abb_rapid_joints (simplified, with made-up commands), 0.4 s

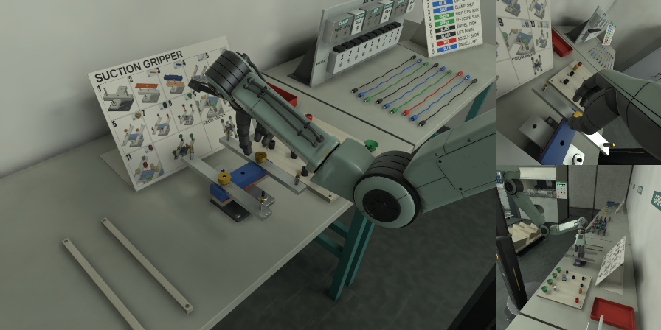R joints 57 29 82 -41 -108 76, 288 -554 126, -3 0 -100, -84 -54 3, 37, tips 19 28 149, 31 84 150, 8 84 149, -13 49 79. Torso joints 749. Base. Camera 611 143 669, -32 -71 -62, -93 36 6
MoveAbsJ [56.9,29.4,81.7,-40.7,-107.6,75.9], v10, fine, tool0;
g_MoveTo 36.8;
Set_thumb [19.3,28.3,148.6];
Set_index [31.0,84.4,149.8];
Set_middle [7.8,84.1,149.5];
Set_ring [-13.4,48.7,79.3];
Set_torso [749.0];
Set_base [0.0,0.0,0.0];

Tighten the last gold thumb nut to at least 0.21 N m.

MoveAbsJ [58.5,39.9,62.2,-37.1,-105.5,89.9], v200, fine, tool0;
g_MoveTo 39.0;
Set_thumb [19.3,26.8,148.6];
Set_index [31.0,84.6,149.7];
Set_middle [7.8,84.3,149.4];
Set_ring [-13.0,49.1,79.4];
